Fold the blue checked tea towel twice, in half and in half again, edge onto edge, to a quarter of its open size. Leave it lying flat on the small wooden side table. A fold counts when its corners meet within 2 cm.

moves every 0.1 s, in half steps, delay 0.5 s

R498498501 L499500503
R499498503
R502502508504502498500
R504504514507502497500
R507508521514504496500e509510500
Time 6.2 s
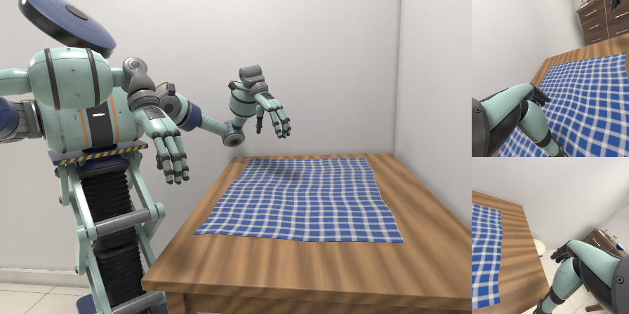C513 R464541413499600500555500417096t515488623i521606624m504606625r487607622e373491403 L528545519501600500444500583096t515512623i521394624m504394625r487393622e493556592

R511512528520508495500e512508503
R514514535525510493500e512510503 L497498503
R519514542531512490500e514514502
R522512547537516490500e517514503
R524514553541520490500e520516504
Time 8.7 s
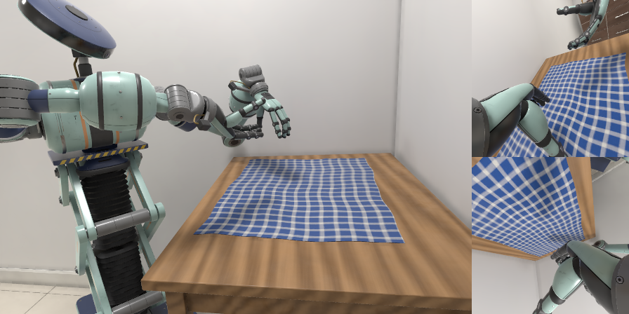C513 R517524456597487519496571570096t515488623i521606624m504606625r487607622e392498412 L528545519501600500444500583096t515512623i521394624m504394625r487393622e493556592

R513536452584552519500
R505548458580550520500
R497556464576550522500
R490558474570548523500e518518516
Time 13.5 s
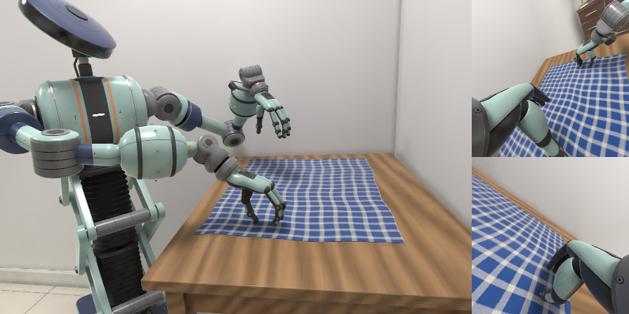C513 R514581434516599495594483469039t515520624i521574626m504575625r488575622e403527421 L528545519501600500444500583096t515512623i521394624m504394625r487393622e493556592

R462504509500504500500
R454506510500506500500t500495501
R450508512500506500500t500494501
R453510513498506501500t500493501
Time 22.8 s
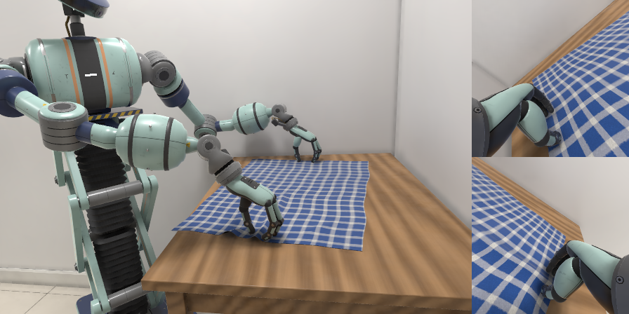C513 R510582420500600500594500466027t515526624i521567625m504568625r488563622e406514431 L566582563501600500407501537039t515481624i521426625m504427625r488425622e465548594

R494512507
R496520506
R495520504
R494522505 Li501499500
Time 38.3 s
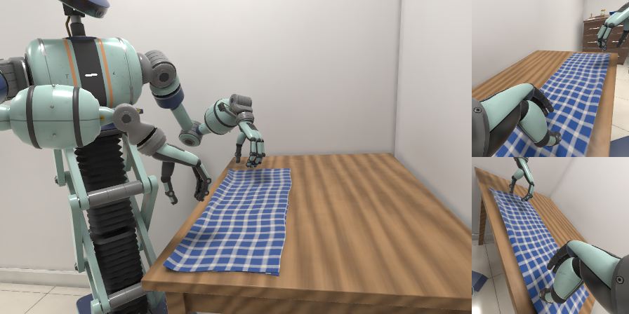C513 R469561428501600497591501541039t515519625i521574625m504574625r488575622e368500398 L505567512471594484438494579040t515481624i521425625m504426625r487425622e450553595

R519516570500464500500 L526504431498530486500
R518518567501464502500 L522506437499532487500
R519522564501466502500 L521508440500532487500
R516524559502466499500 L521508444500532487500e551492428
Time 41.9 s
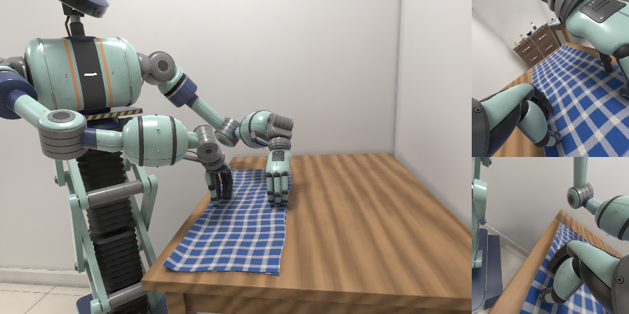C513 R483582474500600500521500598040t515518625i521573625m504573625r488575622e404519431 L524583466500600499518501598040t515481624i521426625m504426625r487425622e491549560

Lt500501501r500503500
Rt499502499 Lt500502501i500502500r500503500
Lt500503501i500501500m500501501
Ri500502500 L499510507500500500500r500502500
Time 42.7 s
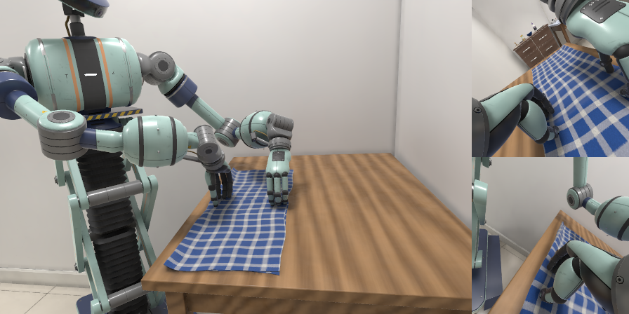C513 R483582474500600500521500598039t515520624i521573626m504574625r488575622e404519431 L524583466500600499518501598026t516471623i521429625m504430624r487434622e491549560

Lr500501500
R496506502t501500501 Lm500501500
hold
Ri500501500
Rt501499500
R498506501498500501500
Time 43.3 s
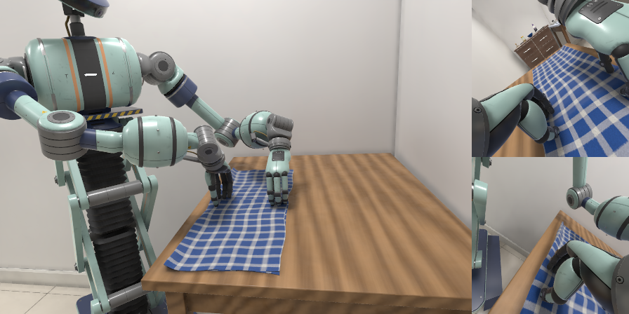C513 R483582474500600500521499598039t515521624i521574625m504574625r488575622e404519431 L524583466500600498518502598026t516471624i521430625m504430625r487435622e491549561

hold
Rt501498500i499500501
hold
hold
hold
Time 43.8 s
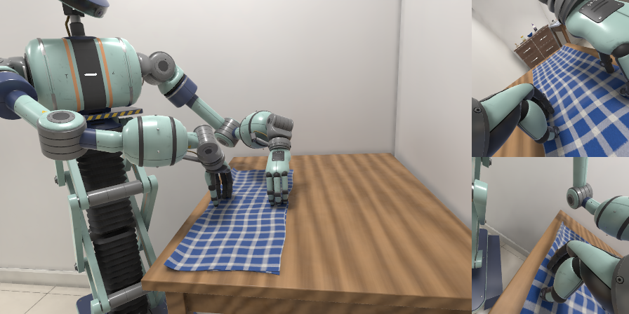C513 R483582474500600500521500598039t515521625i521575625m504574625r488575622e404519431 L524583466500600498518502598026t516471624i521430625m504430625r487436622e491549561

R498498501
R498490501
R498488505i500500499
R500490509m500499500 L498510505
Rt499500500i500499500
hold
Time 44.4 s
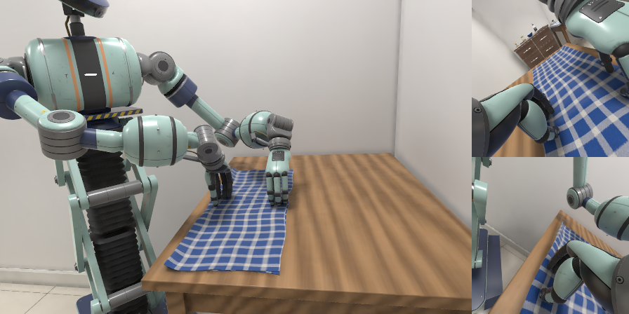C513 R483582474500600500521500598040t515520624i521574626m504574625r488575622e404519431 L524583466500600498518502598026t516471624i521430625m504430625r487436622e491549561

hold
hold
R499500503
R499506503
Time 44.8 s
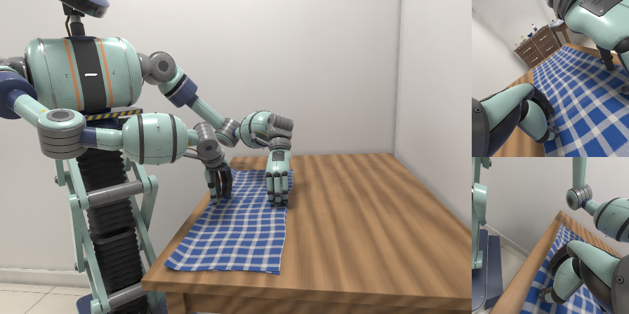C513 R483581475500600499521501598041t516519624i521574625m504575626r488575622e404518431 L524583466500600498518502598026t516471624i521430625m504431625r487436622e491549561

R498514501
R498514501
R498510501
R498510501t500501500
Ri501501500
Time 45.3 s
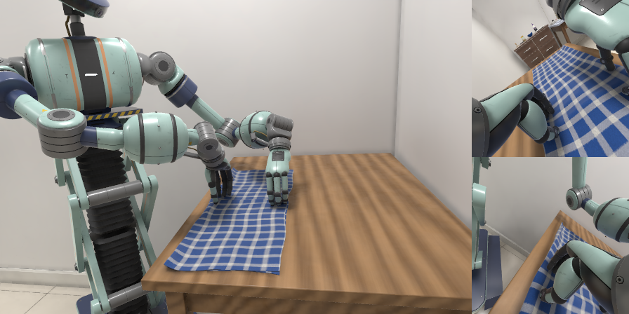C513 R483580475500600499522501598040t515519624i521574626m504575626r488575622e404518431 L524583466500600498518502598026t516471624i521430625m504431625r487436622e491549561

R497508499
Rt501502500i501502500m500501500
hold
L501510506501500502500
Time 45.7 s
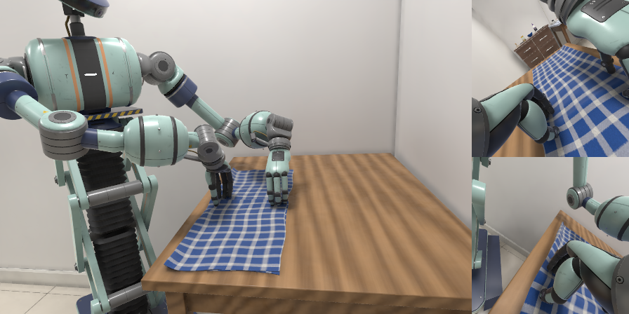C513 R483582475500600500521500598040t515519624i521573626m504574625r488575622e404519432 L524583466501600498518502598026t516471624i521430625m504431625r487436622e491549561

R496506502i500502500
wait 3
Rt500503500i500499500m500498500r500497500 Lt500498500i500504500m500502500
R497506503t500505500i500496500m500496500r500494500 L500508509t501486496i499511498m500506499
R499506507 L501508511t502473489i499518495m500510497
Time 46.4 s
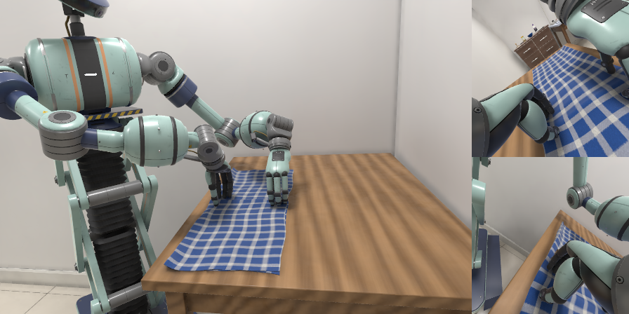C513 R483582475500600500522500598040t515519624i521574625m504574625r488575622e404519431 L524583466500600498518502598026t516471624i521430625m504431625r487436622e491549561

R499508507t500505500i500496500m500496500r500494500 L501510511t504467484i499522492m500512496r500502500
R499508507t501505500i500496501m500496501r500494500 L501508511t503477489i500517494m500509497r500503500
R499506507t501501500m500496501r500494500 L501506511i500515495m501507498r500503500
R499506507i500496500m500495500r500494499 L501506511t502482491i500516494m501506499r500503500
R499508507i500494500m500495500r500494499 L501508513t502481490i499518494m500506499r500503500
R499506507i500495500m500495500r500494500 L501510513t502480489i498519493m500506499r500503500
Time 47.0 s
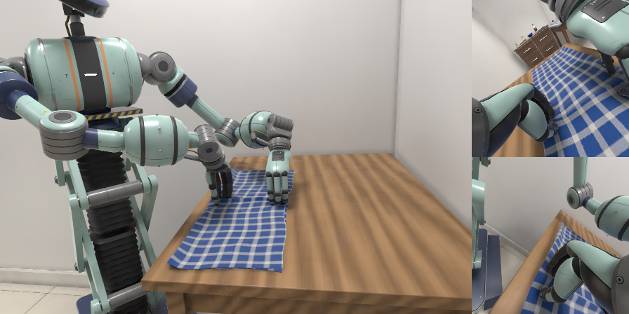C513 R483582476500600499521501598035t514521625i521571625m504571625r488570622e404519432 L524583467500600498518502598007t516459620i520438624m504436624r487436622e491549561

R499506507i500495500m500495500 L500510513t502479489i498520493r500503500
R499508507i500494500m500495500r500495500 L501510513i499521492m500506498r500503500
R499508507i500495500m500495500r500495500 L501510513t503478488r500503500
R499508507i500495500m500495500r500495500 L501510513t502477487i498523491m500507498r500503500
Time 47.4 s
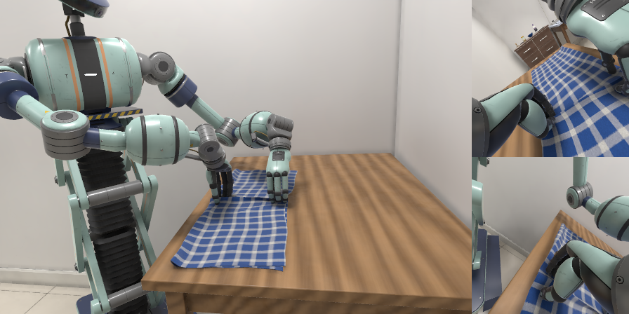C513 R483582477500600499521501598030t515521625i521566626m504567625r488564622e405519432 L525583468500600497518503598000t518453619i521440624m504443622r487439622e490549563

R499506507i500494500m500495500r500495500 L499510512
R499506507i500495500m500495500r500495500 L501510513i497523490m501505498r500502500
R499508507i500494500m500495500r500495500 L501510513i499524490m501505498
R498508505i500494499m500495500 L502510510t503481489
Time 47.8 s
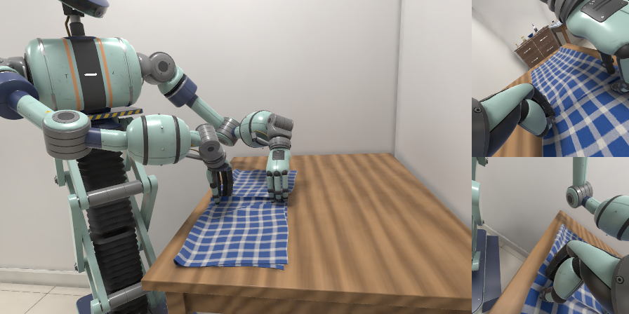C513 R484582478500600500522500598026t515519625i521559626m504560625r488556622e405520433 L525583469500600497518503598000t518452619i522439625m504446623r487444622e490549564

Rm500495500 L502510508r500501500
Rt501510499m500499499 Lt502480488m500505498
Rt503526494i499491496m500496497 Lt503482489r500502500
Rt504539487i498483492m501492495 L499508507t499516507i497497501m500494504r500501500
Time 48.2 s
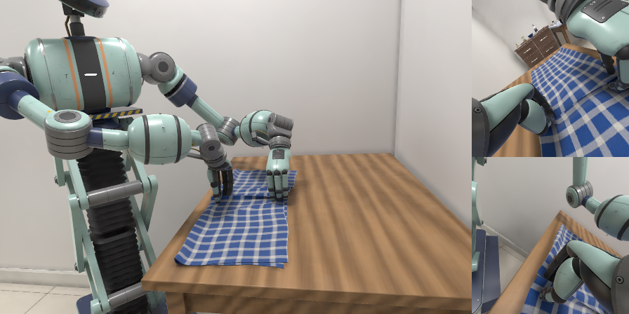C513 R484582480500600499521501598019t514519625i521553626m504554626r488550622e406520434 L525583471500600497518503598000t516448618i518441625m504449622r487447622e490548565

R499498503500500500500t506541483i498480489m501490495 L501498502500500500500t500514508i497500502m500497504r500504500
Ri498481489 Lt500511507i497496502m500500503r500504500
Rt505537483m500490495 Lm500502502
R496500502t505537483m500489495 Lt500507504m500502501
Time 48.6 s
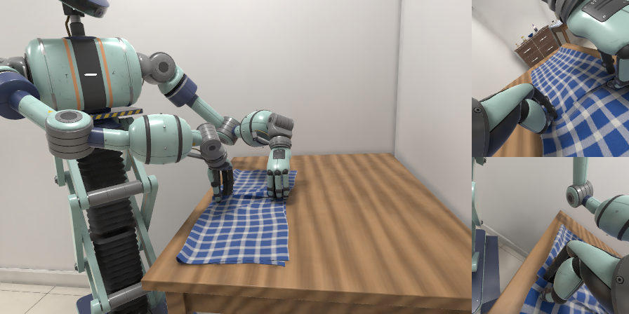C513 R484582480500600499521501598014t514519625i521547624m504549625r488547622e406520434 L525583471500600497518503598000t516445617i524445624m504451621r487448622e490548565

Rt505537483
Lt500506503i499504499
Rt505538482 Lt502495497i499513495m501505497
Rm501489494 Lt503485490i498519492m501508495
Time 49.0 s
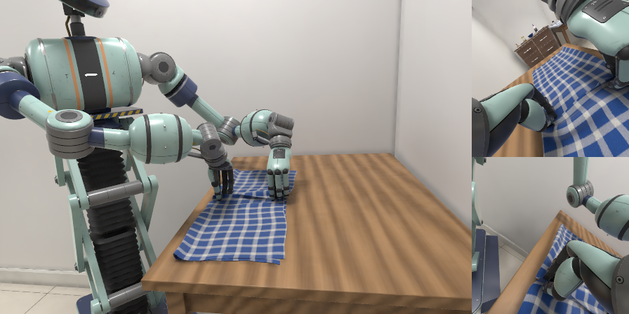C513 R484582480500600499521501598000t515530623i520544623m505547624r488547622e406519434 L526582471500600497518503598000t515447620i523443626m504451624r487451622e490548565

L499500503502500499500t502492494i498514494m501503497r500496500
L497494503506500499500t501512502i499499499m500489501r499485501
L499492503t501528505i499486500m500475503r499477501
L499492503t500534505i499484500m499472503r500478500
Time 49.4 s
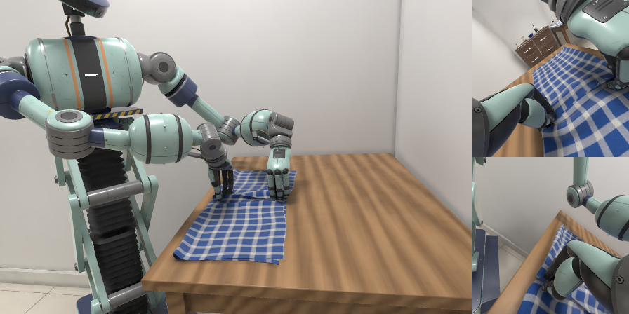C513 R484582480501600499521501598000t515531623i521546624m505546624r488547622e406519434 L526582471500600497518503598000t515446621i522441626m504452625r487453622e490548565

L499494503t499529504i499486500m500482500r501486499
L499494503t499517501
L499494503t500510500
L499492503t500507500
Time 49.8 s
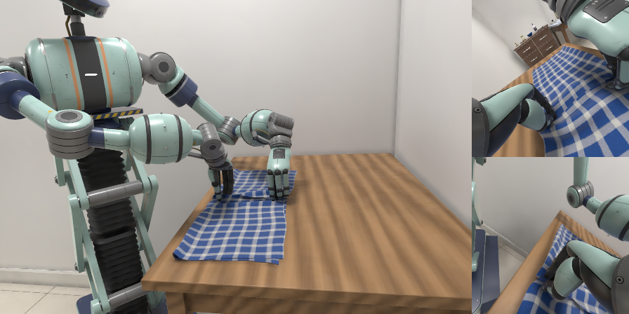C513 R484582480500600499521501598000t515531624i521546624m504546624r488547622e406519434 L525582471500600499518501598000t515446619i522443626m504451624r487448622e491548565

L499486503
L499480503
L499470503t500497500
L497460503t500496500
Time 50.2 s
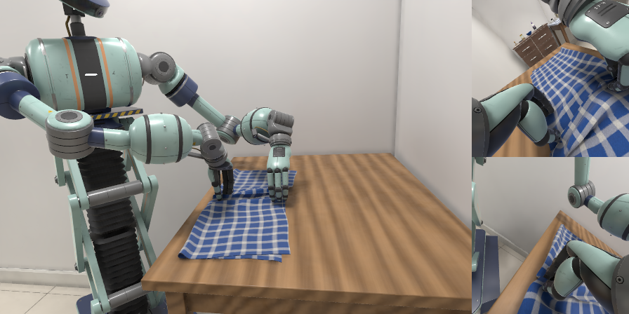C513 R484582480500600499521501598000t515531624i521546624m504546624r488547622e406519434 L526581471500600500518500598037t515479624i521426625m504426625r487426622e492547565

L497456503t500496500
L499456503
L501470502
L499488503t500499500
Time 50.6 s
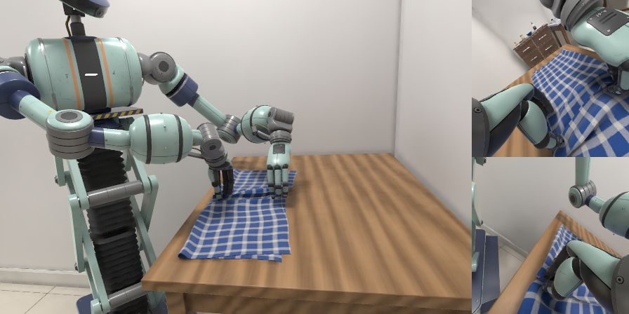C513 R484582480500600499521501598000t515531624i521546624m504546624r488547622e406519434 L526578471500600500518500598044t515485624i521426625m504426625r488425622e492546565

hold
hold
R496498502t505537484i498481490m502491495r500501500 L500494513500490500500
R496496502t503524492i499495497m501502499r499508501 L502492523500482500500
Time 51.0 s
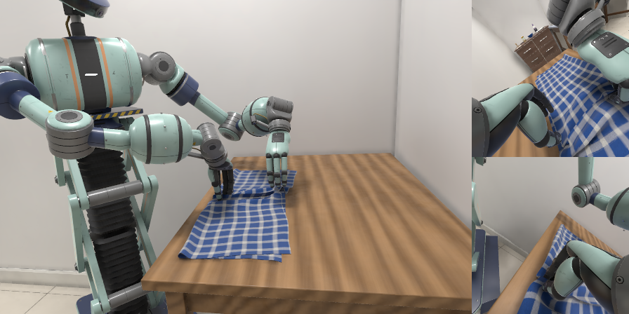C513 R484582480500600499521501598000t515531624i521546624m504546624r488547622e406519434 L525569471500600500518500598040t515481624i521426625m504426625r488425622e495544565

R496494502t501501499i501515501m500518501r499524502 L503490531500478500500
Rt500487501i501524501m501525501r499524500 L502490534501476502500
R498496501t500483501i501526500m501519500r501514499 L503492536501474502500
R497494499t500486501i500517500m501514500r501508498 L502492539501474502500
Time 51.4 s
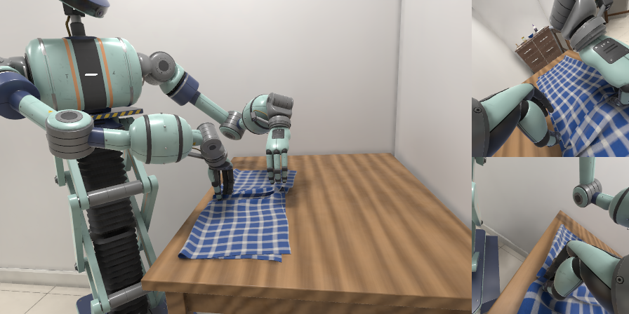C513 R484582481500600499521501598000t515531624i521546624m504546624r488547622e406519434 L526568472500600500517500598040t515481624i521426625m504426625r488425622e496543565

R496492502t500495500i500506500m500506500 L501492541501476502500
R496490502 L501494541501476502500
R498486501 L502496543500476500500e484510509
R498482501500502500500t500501500 L502496543500476500500e484510508
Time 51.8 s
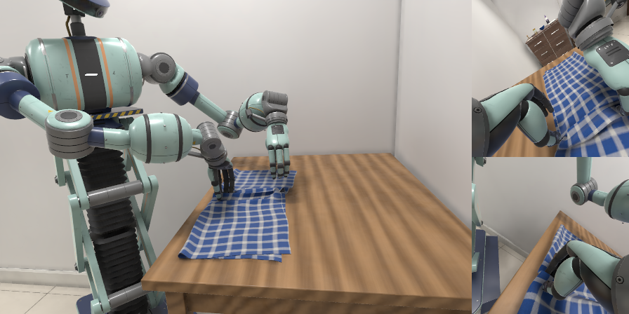C513 R484582481500600499521501598022t515528624i521564625m503565625r487569623e406519434 L526566478499600500500500600040t515481624i521426625m504426625r488425622e493543571

R497478499500510500500 L502496543501476502500e486506509
R496472495500518500500 L501496546503476501500e486504509
R492468482501524502500 L499496547503476501500
R492466468501530502500 L501498546501476502500
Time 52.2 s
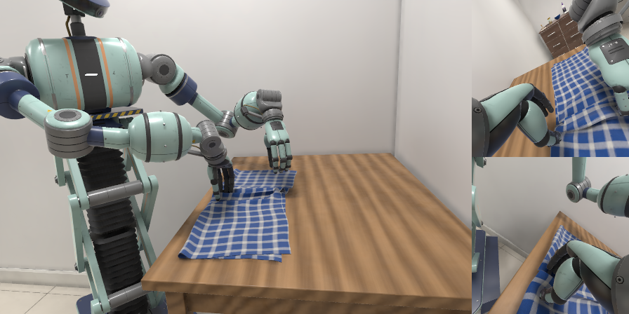C513 R484580480500600499521501598040t515519624i521574625m504574625r488574621e406519434 L527564486498600500481499598040t515481624i521426625m504426625r488425622e488544578

R492466453499534503500 L501500546501476502500
R490466441498536501500 L500500544503478501500
R492470429501536502500 L500502544503476501500
R494474424501536502500e467480462 L500502544501476502500
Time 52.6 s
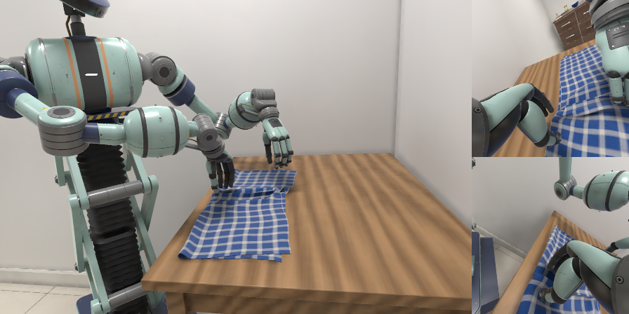C513 R484575479500600499530501595039t515520624i521574625m504574625r488574621e404517430 L528564496497600501464498593040t515481624i521426625m504426625r488425622e482546583

R496478420499536503500 L500504544501476502500
R501482416499536503500 L500506544503476501500
R505488416499534503500 L501506539503476501500
R509490414498534501500 L501508539503476501500
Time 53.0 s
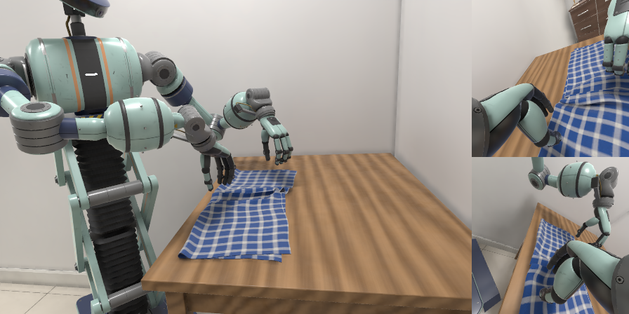C513 R482568468498600500554501584039t515520624i521574625m504574625r488574621e398513421 L528564505496600501448497585040t515481624i521426625m504426625r488425622e475547588

R513494417498536501500 L500510538503476501500
R518498424499536503500 L501510535502476499500
R523502430499536503500e518494510 L500512533502476499500
R527506435498536501500e525494515 L501514530501476502500
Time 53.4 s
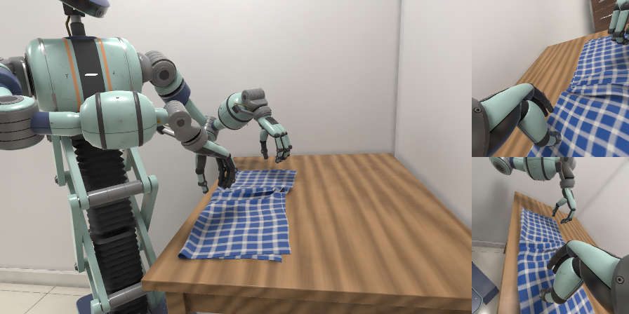C513 R483564449497600501574502567039t515520624i521574625m504574625r488574621e390508412 L528565515495600501433496574040t515481624i521426625m504426625r488425622e468549591

R528510441496534502500 L501514526501476502500
R528514452497534503500 L500514524503476501500
R527520459497536503500 L498518521503476501500
R529522467496536502500 L499520518503476501500
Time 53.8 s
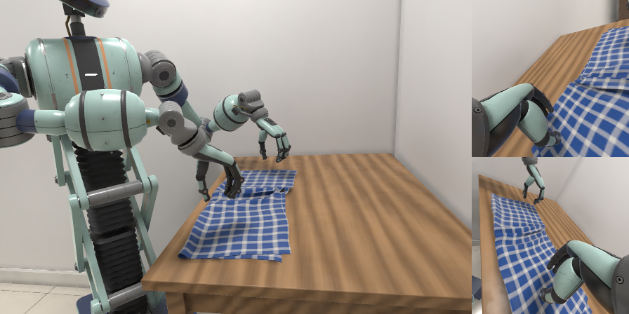C513 R486563433495600501588504548039t515520624i521574625m504574625r488574621e387506410 L529567521494600502422495562040t515481624i521426625m504426625r488425622e461551593

R524524476496534502500 L500520515503478501500
R519526485496532502500 L499520512502478499500
R514524491496530502500 L499516507502482499500
R505520497496524502500 L499512503500488500500
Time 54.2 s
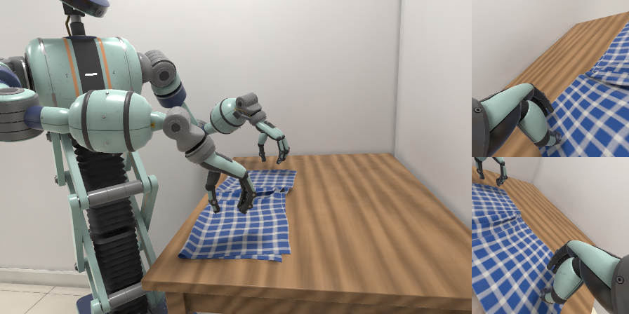C513 R494566418493600502598507519039t515520624i521574625m504574625r488574621e392504412 L529571527493600502411493544040t515481624i521426625m504426625r488425622e456553592

R501516502497518499500 L499506503500492500500
R497512503497514499500
R495504504
R495498504500502500500
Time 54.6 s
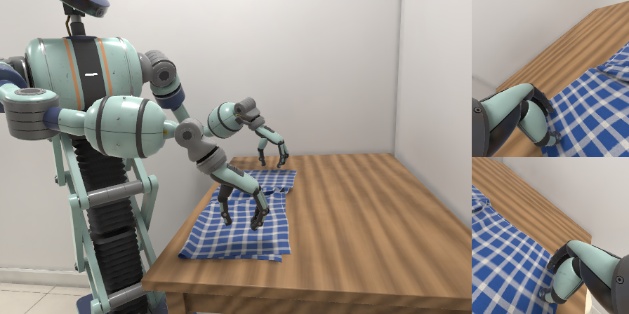C513 R500572413492600502599509494039t515520624i521574625m504574625r488574621e398505418 L529575530492600502404492528040t515481624i521426625m504426625r488425622e452555591

hold
hold
R494498505 L498502501
R494508505 L498512501
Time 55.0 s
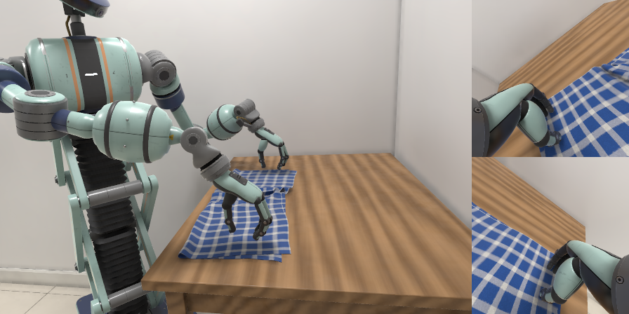C513 R501576412491600502598509481039t515520624i521574625m504574625r488574621e400507421 L529576530492600502403492524040t515481624i521426625m504426625r488425622e451557589

R494518505 L499522503
R494518505 L499522503
R494512505 L497516503
R493508503 L496510502
R493504503 L498506501
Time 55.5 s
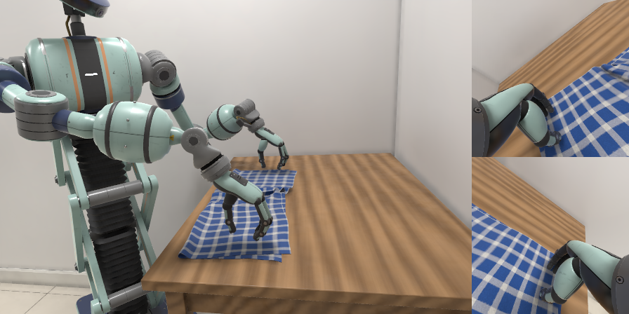C513 R501577412491600502598509481039t515520624i521574625m504574625r488574621e400507421 L529577530492600502403492524040t515481624i521426625m504426625r488425622e451557589

R494502505 L499504503
R492502506 L499506503
hold
R493502503
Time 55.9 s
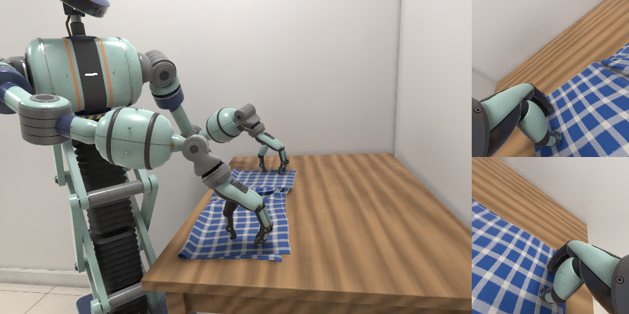C513 R501581412491600503598509481039t515520624i521574625m504574625r488574621e401509423 L529581530492600502403492524040t515481624i521426625m504426625r488425622e449557589

R490502498 L498504505
R488502492499502503500 L497504508501498502500
R485502483499504503500i499500500 L497506512m500499501
R483502477501504502500 L496506515501496502500
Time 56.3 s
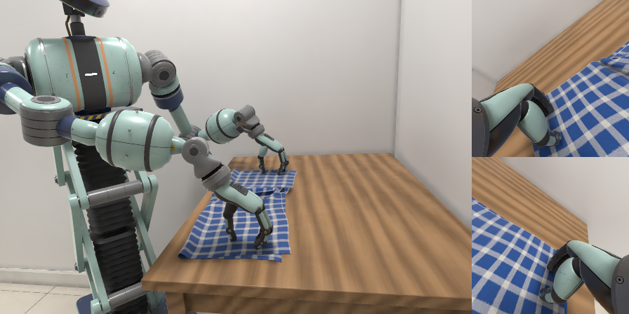C513 R501582412492600502598508481039t515520624i521574625m504574625r488574621e401510423 L529582530493600502403492524039t515481624i521426625m504426625r488425622e449557589

R481502473501506502500m501501501 L495504518
R481502473m501502501 L494506520501494502500
R479502472498506501500i500501501 L494506520m500499500
R477502473 L491504519499494503500
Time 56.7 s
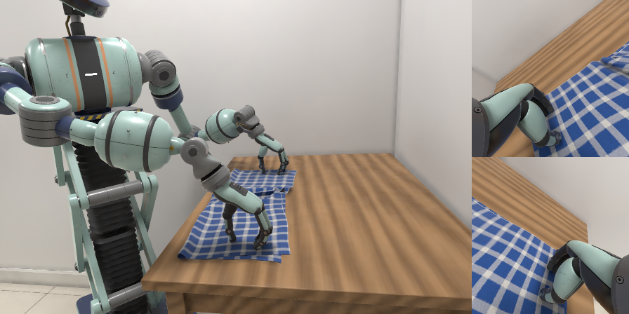C513 R501582411492600502598508481039t515520624i521574625m504573625r488574621e401510423 L529582531493600502403492524039t515481624i521426625m504427625r488425622e448557589

R477502473499504503500m499502501 L491506519
R478504475501506502500i500501500 L491506519501496502500i500501500
R479504479 L492504517501496502500
R481502482499504503500 L493506514501496502500
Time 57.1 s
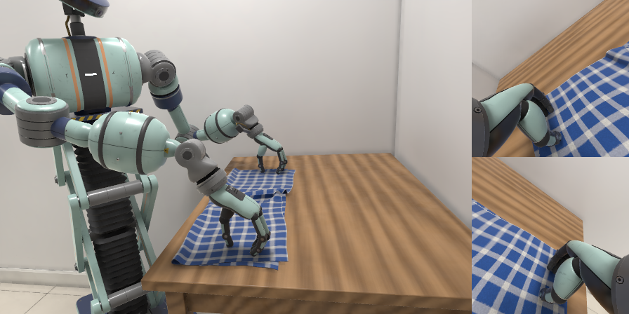C513 R499582405492600503597509478038t515520624i521573625m505573625r488574621e400510422 L528582534493600502402493521040t515481624i521426625m504426625r488425622e446557590

R481502487 L493506510
R482502490i499501500 L495504509
R486502493 L495504509502498504500
Rm499502501
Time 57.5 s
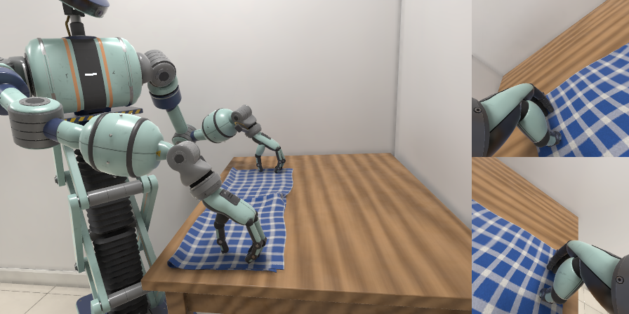C513 R497582399492600503596508475039t515520624i521574626m504574625r488574621e398510419 L527582537493600501402493518040t515481624i521425625m504425625r488425622e443557591

L498506505501498502500
hold
R489500501 L498502505i499501501
R487490501500498500500 L498492505500504500500
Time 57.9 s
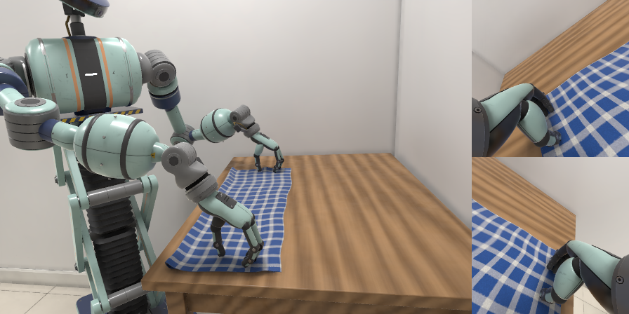C513 R495581397492600503596508474040t515520624i521574626m504574625r488574621e396510418 L526582538493600501402493517040t515481624i522425625m504425625r488425622e441556592

R487476501499494498500 L499478503499510498500i499502500m500500501
R485460505498488496500m499501500 L497462497498516496500i500501499m500501500
R477448508497482495500i501499500m500499499 L492452493498522496500i500500499
R465444510498480492500 L490446487499524494500i500499500
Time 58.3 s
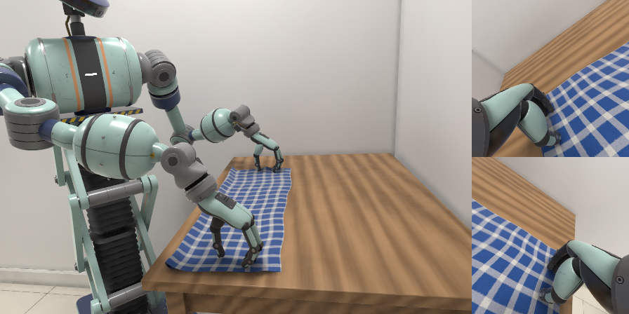C513 R495581396492600503596508474040t515520624i521574625m504574625r488574621e397510418 L525582538492600501402492516040t515481624i522426625m504426625r488425622e441557592

R457446511498480492500 L490444483499524494500
R457456511497482495500 L489452481497522495500
R463466510498486496500 L491466484498516496500
R477480508m500499500e489496494 L494482492499508498500
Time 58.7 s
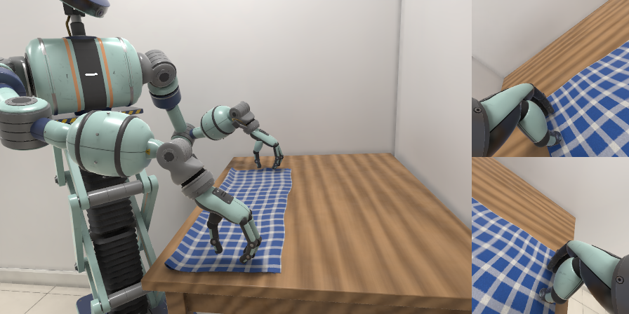C513 R494578396493600502597507479041t515520624i520575626m503576626r488574621e393509415 L525577538494600501403494523039t515481624i521427626m504425626r488425622e442555594

hold
hold
hold
R495498504 L485512505492506502500
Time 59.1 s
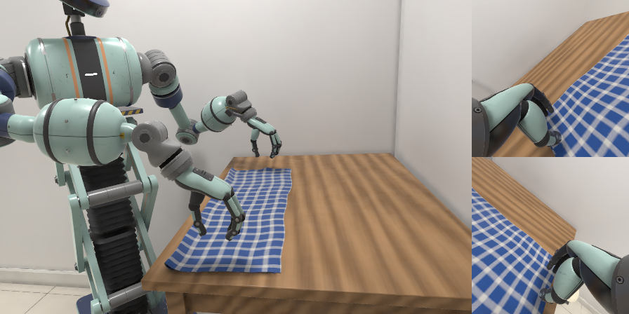C513 R486567397499600500600501493040t515520624i521574626m504575625r488574621e381506405 L524566534499600501408498540039t515481624i521426626m504426625r488425622e447552597

R495498504500498500500 L469526510483512501500
L458538513478516501500
L451540514476518500500
L451540514473520499500
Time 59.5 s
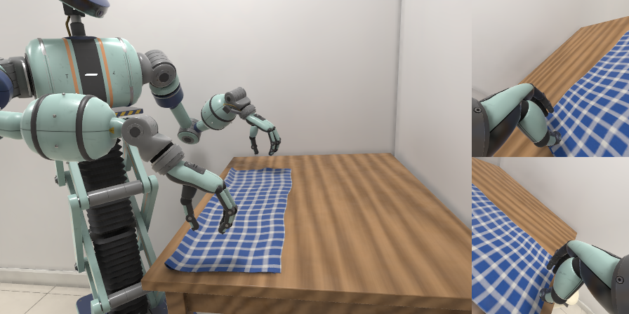C513 R484565398499600499600500496039t515520624i521574626m504574625r488574621e378504403 L523564533500600501410499543039t515481624i521426626m504426625r488425622e448551597

L455538512473518499500
L461532511478514499500
L467524511481512498500
L477516508486510498500
